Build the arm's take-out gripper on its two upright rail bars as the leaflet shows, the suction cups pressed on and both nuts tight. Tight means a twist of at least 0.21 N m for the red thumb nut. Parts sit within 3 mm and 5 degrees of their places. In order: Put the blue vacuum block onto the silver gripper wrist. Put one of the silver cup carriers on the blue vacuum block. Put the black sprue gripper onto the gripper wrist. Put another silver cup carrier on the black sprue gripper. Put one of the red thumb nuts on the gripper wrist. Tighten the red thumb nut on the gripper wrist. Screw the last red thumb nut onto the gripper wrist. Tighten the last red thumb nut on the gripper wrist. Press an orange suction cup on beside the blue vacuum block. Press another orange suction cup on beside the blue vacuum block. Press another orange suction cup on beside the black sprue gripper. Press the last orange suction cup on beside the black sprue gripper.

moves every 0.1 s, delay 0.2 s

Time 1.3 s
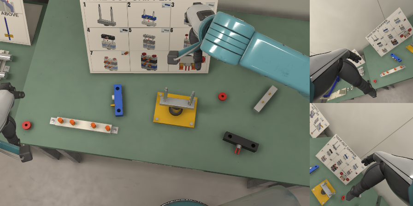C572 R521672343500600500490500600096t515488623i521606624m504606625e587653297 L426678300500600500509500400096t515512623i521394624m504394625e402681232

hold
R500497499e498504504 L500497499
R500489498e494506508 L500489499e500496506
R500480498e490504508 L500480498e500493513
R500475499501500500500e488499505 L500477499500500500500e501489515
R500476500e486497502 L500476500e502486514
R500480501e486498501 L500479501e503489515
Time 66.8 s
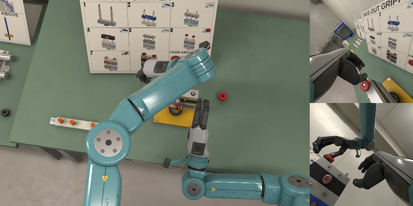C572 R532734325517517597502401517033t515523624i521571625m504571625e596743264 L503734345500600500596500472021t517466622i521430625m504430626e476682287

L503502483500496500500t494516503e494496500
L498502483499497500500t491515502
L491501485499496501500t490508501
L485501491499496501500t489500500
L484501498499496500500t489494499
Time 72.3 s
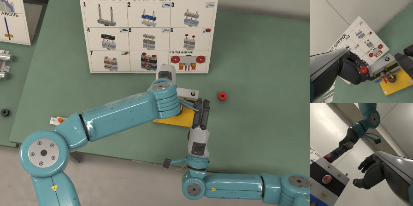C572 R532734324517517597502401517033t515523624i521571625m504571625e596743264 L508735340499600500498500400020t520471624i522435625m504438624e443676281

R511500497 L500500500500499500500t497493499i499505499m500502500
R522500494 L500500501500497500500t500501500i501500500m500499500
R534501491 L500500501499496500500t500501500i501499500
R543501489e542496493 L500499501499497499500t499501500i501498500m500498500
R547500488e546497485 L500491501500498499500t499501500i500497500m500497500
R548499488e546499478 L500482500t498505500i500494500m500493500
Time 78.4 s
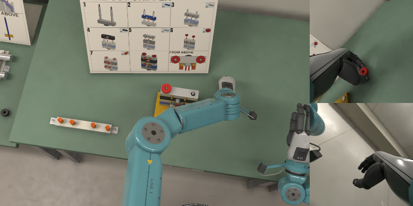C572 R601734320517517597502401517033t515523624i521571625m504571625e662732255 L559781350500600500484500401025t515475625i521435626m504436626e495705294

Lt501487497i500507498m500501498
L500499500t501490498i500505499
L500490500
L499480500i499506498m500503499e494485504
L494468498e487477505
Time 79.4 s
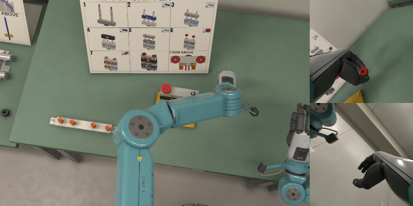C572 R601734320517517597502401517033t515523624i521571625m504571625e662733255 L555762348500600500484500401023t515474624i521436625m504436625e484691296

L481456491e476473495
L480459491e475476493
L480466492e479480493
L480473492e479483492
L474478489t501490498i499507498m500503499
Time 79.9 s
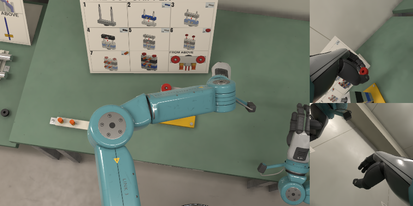C572 R601734320517517597502401517033t515523624i521571625m504571625e662732255 L545739343500600500484501401022t515473624i521436625m504436625e471677294

L468480485t501492498i499506498m500502499
L469486486t501491498
L476494490t501490498i500507498m501503499
L487499495t501491498i500506498
L496500498m500502499
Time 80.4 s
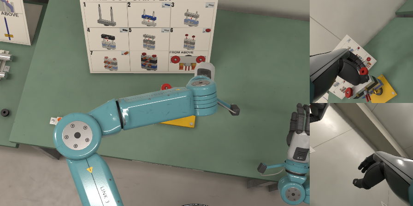C572 R601734320517517597502401517033t515523624i521571625m504571625e662732255 L530729337500600500484500401023t515474624i521436625m504436625e456673287

hold
hold
L500505501
L500511501
L500513501
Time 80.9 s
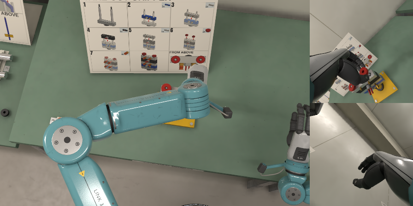C572 R601734320517517597502401517033t515523624i521571625m504571625e662732255 L528729336500600500484500401023t515474624i521436625m504436625e455673287

L500512501500503500500e499503500
L500508500500520500500e488504494
L499503499500539500500e481501489
L499501499500546500500
L499501500500544500500t501490498i500508498m501503499
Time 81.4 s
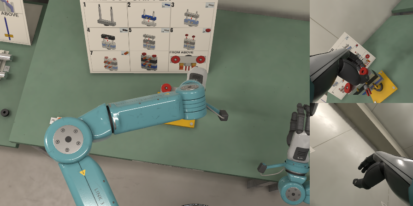C572 R601734320517517597503401517033t515523624i521571625m504571625e662732255 L528734337500600500465500406023t515474624i521435625m504436625e451675285

L500501500500542499500t501488497i499510498m501504499
L500501500500541499500
L500501500500542500500e510532509
L500501500500544500500t500488497e517537512
L499502500499549500500
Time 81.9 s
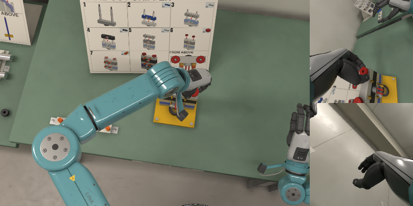C572 R601734320517517597502401517033t515523624i521571625m504571625e662732255 L528734337500600501409500458023t517473624i521435626m504436625e450684285

L499502500499556501500t499490498i500507498m500503499
L499502500500560501500t500497499i500503499m500501499
L500501500500557500500t500501500i499500500m500499500
L500501499499538500500t500502500i500499500m500499500
L500501499499516501500t499502500i500499500m500498500
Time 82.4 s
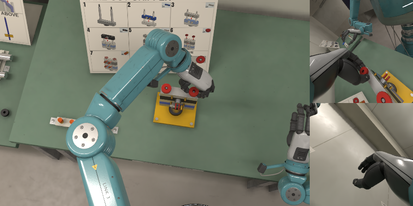C572 R601734320517517597503401517033t515523624i521571625m504571625e662733255 L528734337501600501414500551024t517473624i521434626m504436625e473691295

Lt499502500i500498500m500497500
Lt499502500i500498500m500497500
L501500500i500498500
L508500500500495501500t499500500i500497500m500497500
L516500499500489501500
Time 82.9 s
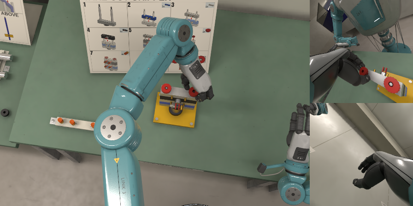C572 R601734320517517597502401517033t515523624i521571625m504571625e662733255 L528734336501600500428501570030t517477624i520432626m504432625e479690296

L519500499500486500500t499499500e495499499
L519500499500486499500t499495500
L517500495500486500500t499490499
L513500489500485500500t502487499
L505500485500485499500t505487499
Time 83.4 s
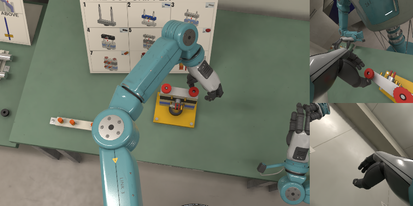C572 R601734321517517597502401517033t515523624i521571625m504571625e662732255 L535734337500600500416500554041t512485625i520429626m504430625e476691295

L497500485500485499500t508491499
L489500489499485500500t508497500
L485501496499485500500t505501500
L486501504500485499500t503503501
L487501509500486499500t501505501e485497494
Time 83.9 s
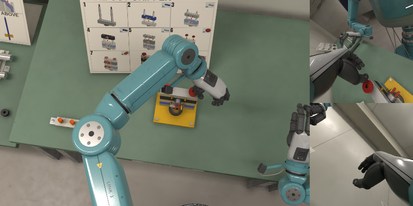C572 R601734320517517597502401517033t515523624i521571625m504571625e662732255 L535734331499600500405499530025t517469623i520429626m504430625e463692291

L491500513500486500500t498507501
L494500516500486500500t495509501
L498500517500486500500t492509501
L501500518501485500500t490507501
L507500517501486499500t489501500
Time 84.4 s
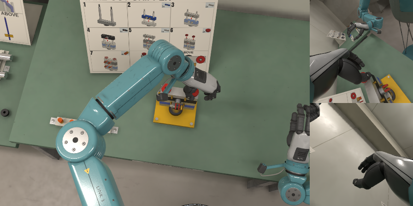C572 R601734320517517597502401517033t515523624i521571625m504571625e662732255 L531734335500600499400500504031t526476624i520429626m504430625e458691289

L512500513501486499500t490495499
L516500507500486500500t493492499
L517499501500486500500t497490499
L514499493500486500500t502489500
L509499487500486500500t506490500e491489496
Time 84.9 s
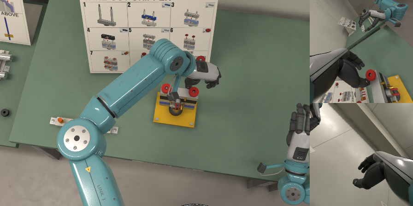C572 R601734320517517597502401517033t515523624i521571625m504571625e662732255 L535734342500600500403500478039t508483624i520429626m504430625e460689290

L501500485500486500500t509494500
L493501486500485500500t510500501
L486502492500485500500t508505501
L483502498500485500500t506508502
L483502504500485500500t502511502
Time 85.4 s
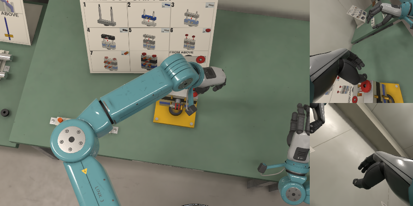C572 R601734320517517597503401517033t515523624i521571625m504571625e662732255 L536734336500600500411500454022t515467623i520429626m504430625e453685287

L484501508500486500500t498512502
L487501512500486500500t494511502
L489501515500486500500t492508501
L494501517500485500500t491502500
L499500518500485501500t490496499e509494505
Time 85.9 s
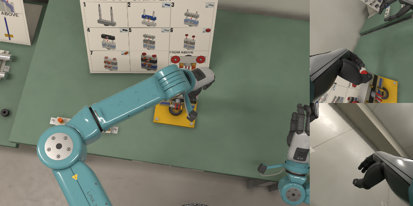C572 R601734320517517597502401517033t515523624i521571625m504571625e662732255 L530734339501600500426500432038t523482625i520429626m504430625e450684285

L506500516501486501500t492492499e514493508
L512499512501486500500t496488499
L515500504500486500500t501488499
L515499496500486500500t506489499
L511499488500485500500t509493500
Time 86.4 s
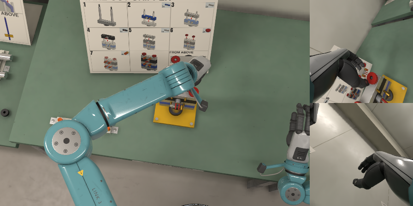C572 R601734321517517597502401517033t515523624i521571625m504571625e662733255 L531734346500600500447500415037t507481624i520429626m504430625e456681288

L505500484500485500500t510499501
L496501485500485500500t508505502
L489502487500485500500t505509502
L484502487500485501500t502511502
L482502487500486501500t497512502
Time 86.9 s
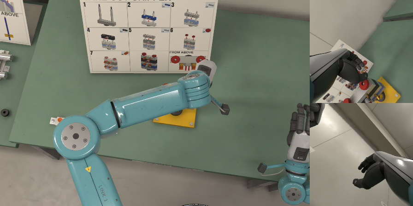C572 R601734320517517597503401517033t515523624i521571625m504571625e662732255 L533734341501600500470500405022t519466623i520429626m504430625e457680289

L487501492500491501500t495511501
Lt495505500
Lt497500500
Lt498497500
L499500500
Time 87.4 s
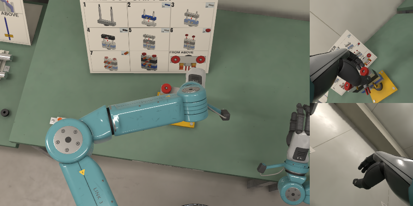C572 R601734320517517597502401517033t515523624i521571625m504571625e662732255 L528734337500600500486500401035t517480624i520429626m504430625e455680288

L496501506500497500500t499498500e501496500
L492502514500495500500
L491502517500494500500i501501500
L492502517500494500500
L498501517500494500500t500492499
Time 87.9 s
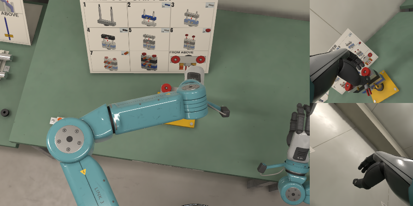C572 R601734320517517597502401517033t515523624i521571625m504571625e662732255 L526734340500600500490500400038t515482625i520429626m504430625e455679288

L506500517501494500500t502490499
L513499511501494500500t504490499
L518499503500494499500t507492499
L518500494500493499500t508497500
L514501487500493500500t508502501
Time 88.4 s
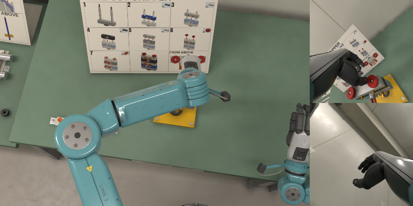C572 R601734320517517597502401517033t515523624i521571625m504571625e662732255 L527734347500600500502500400028t510472623i521430626m504430625e462680291

L506502484500494500500t506506502
L498502484500494500500t503509502
L491502487500493500500t499510502
L487502490500493501500t495511502
L485501495500494501500t493509501e493497497
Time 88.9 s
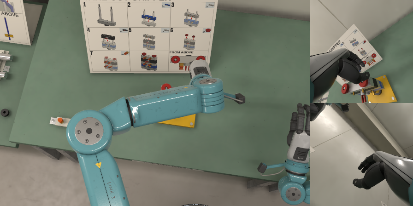C572 R601734320517517597503401517033t515523624i521571625m504571625e662732255 L531734341501600500513500401025t523470623i521430626m504430625e464679292

L483501499500494501500t491506500e491497496
L484501505499494500500t490500499e493499497
L486501510500494500500t491495499
L492500515500493500500t493491499
L499499517500493500500t497490499
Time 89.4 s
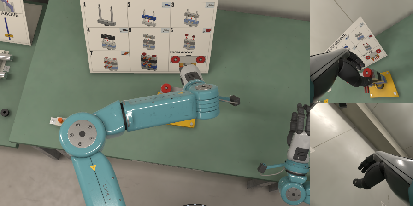C572 R601734320517517597502401517033t515523624i521571625m504571625e662732255 L524735340500600500524500403042t515487625i521430626m504430625e461679290

L509500514500494500500t501491500
L515500508500494500500t504494500
L517500500500494500500t508497501
L517500492501494500500t510501501
L511500486500494500500t509506501
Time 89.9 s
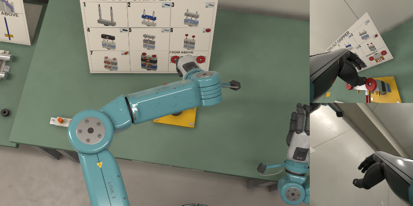C572 R601734320517517597502401517033t515523624i521571625m504571625e662732255 L525735347500600500536500407026t507471623i521430626m504430625e468680293

L505501482500494500500t506511502
L500501478500494500500t502515503e501498500
L496502477499494500500t496508502i500504499m500502500e498497499
L495502485499498500500t493499501i500507500m500504501
L498500495500503500500t495499500m500504500
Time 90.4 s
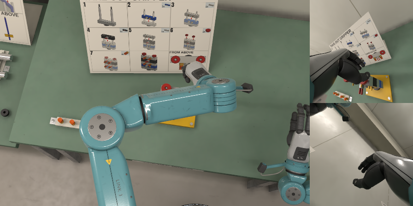C572 R601734320517517597503401517033t515523624i521571625m504571625e662732255 L529734339500600501546500411030t522475624i521430626m504430625e470679294

L501500500500504501500i499500500m500505500
Lt498498499i500502499
L500500499500501500500t500488497i499509497m500503499
Lt501479495i499515496m500505498
Lt501479494i499516495m500506497
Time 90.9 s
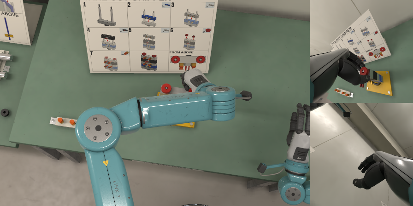C572 R601734320517517597502401517033t515523624i521571625m504571625e662732255 L528735337500600500544500410025t515475624i521434626m504435626e469679293

L500500500500501500500
L500500500500508500500
L499500500500516500500
L499500500500521500500
L499500500500522500500t501479493i499516495
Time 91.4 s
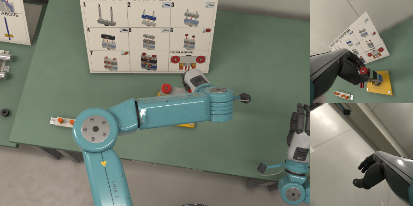C572 R601734320517517597503401517033t515523624i521571625m504571625e662732255 L528735337500600500533500406022t516472624i521435625m504436625e466679292

L500500500499522500500t501476492i499518494m501506498
L500500500500523500500t502474491i499520493m501507497
L499500500500523500500t502473490i499521493m501508497e481500491
L499500500500522500500t501478493i500517495m500506498
L500500500500522500500t500480494i500516495m500505498
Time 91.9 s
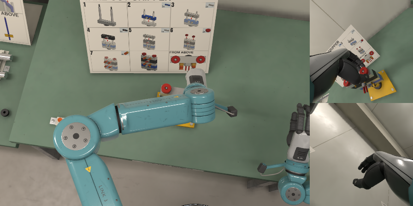C572 R601734320517517597502401517033t515523624i521571625m504571625e662732255 L528735337500600500492500400021t516472624i521435626m504436625e456680288

L500500500500522500500t500477492i499518494m500506498
L500500500500522499500t500474490i498520492m501507497
L500500500499522500500t500472490i499521492e489498493
L500500500499523500500
L500500500500522500500
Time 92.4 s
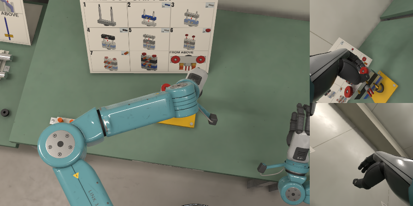C572 R601734320517517597502401517033t515523624i521571625m504571625e662732255 L528735337500600500454500411021t518472624i520435626m504437625e450680285

L500499500500517499500
L500500500500511500500
L501500499500509500500t497473489
L501499499500508500500
L500500500500497500500
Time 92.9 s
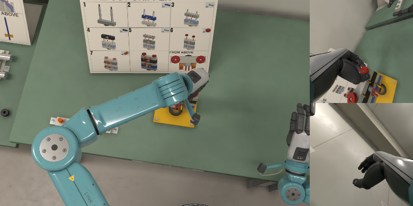C572 R601734320517517597502401517033t515523624i521571625m504571625e662732255 L528735337500600500432500427021t520472624i522435626m504437624e448681284

Lt495473490
hold
hold
hold
L499500501500510500500
L499500501500521500500
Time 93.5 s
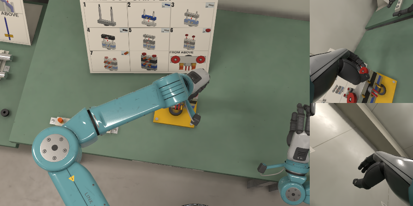C572 R601734320517517597502401517033t515523624i521571625m504571625e662732255 L528735336500600500434500425021t518472624i523436625m504436625e448681284

L498500502500525500500
L499500502500524500500
L499500501500516500500
hold
hold
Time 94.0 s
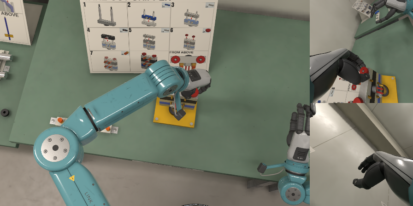C572 R601734320517517597502401517033t515523624i521571625m504571625e662732255 L528735337500600500412500452020t519472624i522436625m504437624e448684284

Lt495473490m501506498
L500500500500502500500
L500500500500510500500
L500500500500519500500
L499500500500524500500
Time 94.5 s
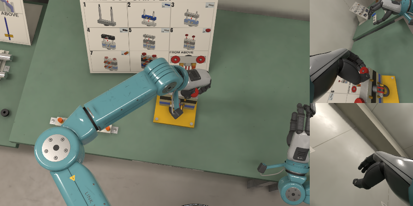C572 R601734320517517597502401517033t515523624i521571625m504571625e662732255 L528735337500600500409500458020t519472624i522436625m504437624e449685284

L500500500500524500500t494473490
L500500500500516500500
hold
hold
Lt492473490i498521492
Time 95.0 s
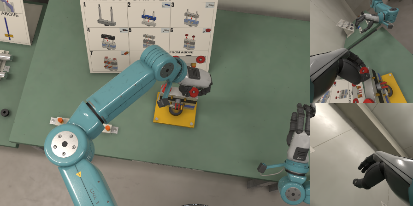C572 R601734320517517597502401517033t515523624i521571625m504571625e662732255 L528735337501600500401500486020t519471624i522435626m504437625e453689287

Lt496480494i498516495m501504499e500496500
L500500500500499500500t497493498i499506498m500502499
L499500500500497500500t500501500i501500500m500499500
L499500500500496501500i501499500
L499498500500497501500t499502500i500499500m500498500
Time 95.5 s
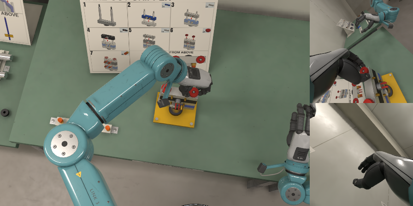C572 R601734320517517597502401517033t515523624i521571625m504571625e662732255 L528735337501600500401500483022t520472624i522434626m504436625e452688286

L500491500500498500500t499502500i500498500m500498500
L500483500t499505500i500495500m500494500
L500479500t498506500i499493499m500492500
L500481500t497505500i499495499m500494500
L500489500i499498500
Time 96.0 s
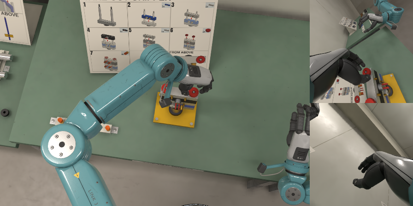C572 R601734320517517597502401517033t515523624i521571625m504571625e662732255 L528729337500600500402500480033t519477624i522428626m504430625e452685286

L500496500t498501500
Li500501500
Lt499500500
hold
Lt499503501i500495501m500498501
Lt499513502i501484502m501489502
Lt500524500i501478501m502478501
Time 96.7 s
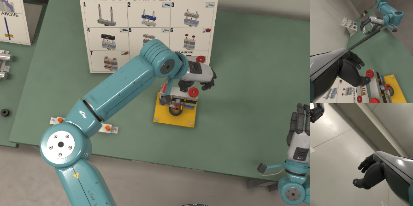C572 R601734320517517597502401517033t515523624i521571625m504571625e662732255 L528726337500600500402500480039t515481625i521426626m504427625e452684286

Lt500527498i502474498m502472500
Lt500520497m502477498
hold
hold
Lm500499500
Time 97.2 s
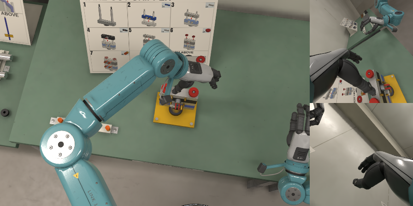C572 R601734320517517597502401517033t515523624i521571625m504571625e662732255 L528726337500600500402500480096t515511623i523395625m506395625e452684286

L499500499t500499500i500501500m500502500
L493498498500503500500t500496501i500503501m500503501
L486496497500505500500t500499500m500502500
L482496496500507500500t500495501i500499499m500502500
L481498495500507500500t501489502i500501500m500504500
L480501495500507500500t500496501m500504500e490500493
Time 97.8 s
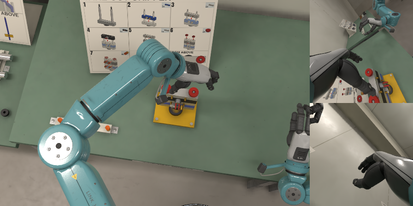C572 R601734320517517597502401517033t515523624i521571625m504571625e662732255 L524725336500600500401500485096t515509624i523399626m506396625e449684285

L479502495500508500500t500496500m500505500
L479504495500508500500i501497498m500505500
L479506495499508500500t500497499i501499498m500505500
L477508495499509500500t500497500i501503498m500505500
L476510494500509501500t500495501i500497499m500503500
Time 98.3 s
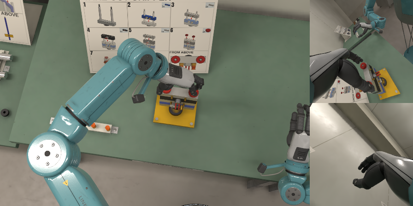C572 R601734320517517597502401517033t515523624i521571625m504571625e662732255 L513726333500600500400500499083t515502625i523404627m506403625e444686281

L475513494500509501500t500498500i500496499
L475513494500509500500t500496500i500502500m500505500
L475516494500510500500t500498499i500510499
L474518493500510500500t500497500i500510500m500505500e492504493
L472520493500510500500t500496500i500509500m500505500
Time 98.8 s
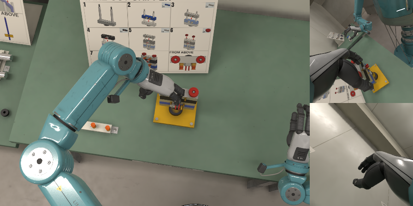C572 R601734320517517597502401517033t515523624i521571625m504571625e662732255 L500732330500600500401500516074t515496625i524405626m506409625e440690277

L472520493500510500500t500495500i500505500m500505500
L473522493499510501500i500504500m500505500
L474522494499510501500t500496500i500504500m500505500
L476521495500510501500t500496500i500505500m500505500
L478520495500509500500t500496500i500505500m500505500
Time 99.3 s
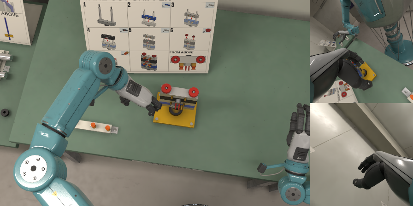C572 R601734320517517597502401517033t515523624i521571625m504571625e662732255 L485743326500600500406500534060t515491624i524416626m506416625e436694274

L478519494500508500500t500496500i500505500m500505500
L478520494500508500500t500496500i500505500m500505500
L478520495500508501500t500496500i500506500m500505500
L478520495500508501500t500494500i500506500m500505500
L478519495500508500500t500496500i500505500m500505500
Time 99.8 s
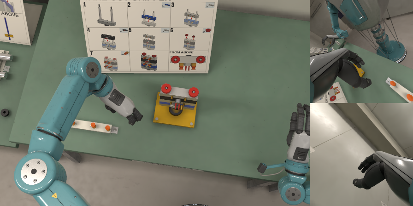C572 R601734320517517597502401517033t515523624i521571625m504571625e662732255 L473754324501600500413501549046t515485624i524424626m506424625e436698272

L479519494500508500500t500496500i500505500m500505500
L481517495500508501500t500496500m500504500e502502502
L483514496500507501500t500496500
L490508498t500495500
Lt500495499i500503499m500503499
